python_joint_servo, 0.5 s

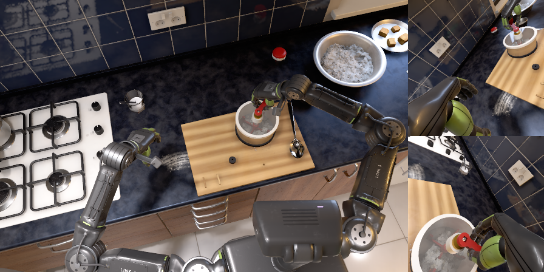R joints 101 42 -95 88 94 -56 4, 578 -148 155, 3 -3 -100, 75 67 0, 13, tips 15 32 124, 24 60 125, 6 59 125, -11 43 56, -22 42 51. L joints 91 70 -62 108 95 -79 10, 462 283 239, 0 -5 -100, -86 51 -3, 73, tips 15 -2 125, 21 -90 125, 4 -91 125, -13 -91 121, -28 -90 109. Torso joints 385. Base. Camera -39 186 1263, 44 -7 -89, -25 -97 -4
right.servo_j([1.770, 0.741, -1.649, 1.533, 1.636, -0.986, 0.071])
right.gripper.move(0.013)
right.move_thumb(0.015, 0.032, 0.124)
right.move_index(0.024, 0.060, 0.125)
right.move_middle(0.006, 0.059, 0.125)
right.move_ring(-0.011, 0.043, 0.056)
right.move_little(-0.022, 0.042, 0.051)
left.servo_j([1.583, 1.214, -1.077, 1.881, 1.659, -1.379, 0.177])
left.gripper.move(0.073)
left.move_thumb(0.015, -0.002, 0.125)
left.move_index(0.021, -0.090, 0.125)
left.move_middle(0.004, -0.091, 0.125)
left.move_ring(-0.013, -0.091, 0.121)
left.move_little(-0.028, -0.090, 0.109)
torso.move(0.385)
base.move(0.000, 0.000, 0.000)

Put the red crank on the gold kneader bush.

right.servo_j([1.766, 0.744, -1.677, 1.541, 1.632, -0.956, 0.074])
right.gripper.move(0.000)
right.move_thumb(0.016, 0.047, 0.119)
right.move_index(0.022, 0.053, 0.123)
right.move_middle(0.006, 0.052, 0.122)
right.move_little(-0.022, 0.041, 0.051)
left.servo_j([1.582, 1.215, -1.077, 1.882, 1.658, -1.377, 0.177])
left.move_thumb(0.015, -0.003, 0.124)
left.move_index(0.021, -0.091, 0.125)
left.move_middle(0.004, -0.090, 0.125)
left.move_little(-0.028, -0.090, 0.108)
torso.move(0.386)
